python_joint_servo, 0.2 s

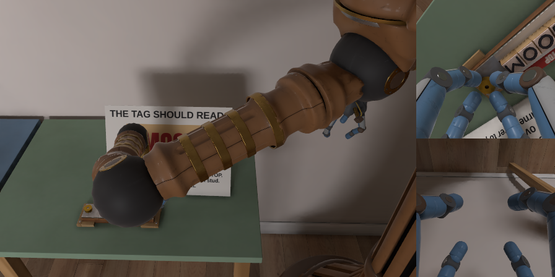R joints 86 54 -134 142 28 -91 59, 365 -209 99, 16 2 -99, 98 13 16, 90, tips 0 -55 179, 54 0 179, 0 55 179, -54 0 179. L joints 82 79 -122 104 70 -63 -98, 510 514 60, 0 0 -100, 62 78 0, 25, tips 0 22 179, 22 0 178, 0 -22 178, -22 0 179. Torso joints 522. Base. Camera -194 789 973, 61 -45 -66, -61 -79 -3
right.servo_j([1.510, 0.951, -2.334, 2.475, 0.488, -1.596, 1.027])
right.gripper.move(0.090)
right.move_thumb(0.000, -0.055, 0.179)
right.move_index(0.054, 0.000, 0.179)
right.move_middle(0.000, 0.055, 0.179)
right.move_ring(-0.054, 0.000, 0.179)
left.servo_j([1.425, 1.382, -2.126, 1.824, 1.215, -1.098, -1.702])
left.gripper.move(0.025)
left.move_thumb(0.000, 0.022, 0.179)
left.move_index(0.022, 0.000, 0.178)
left.move_middle(0.000, -0.022, 0.178)
left.move_ring(-0.022, 0.000, 0.179)
torso.move(0.522)
base.move(0.000, 0.000, 0.000)

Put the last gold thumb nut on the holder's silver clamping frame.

right.move_index(0.055, 0.000, 0.179)
right.move_ring(-0.055, 0.000, 0.179)
left.servo_j([1.457, 1.324, -2.077, 1.822, 1.178, -1.162, -1.302])
left.gripper.move(0.026)
left.move_thumb(0.000, 0.023, 0.179)
left.move_index(0.023, 0.000, 0.178)
left.move_middle(0.000, -0.023, 0.178)
left.move_ring(-0.024, 0.000, 0.179)
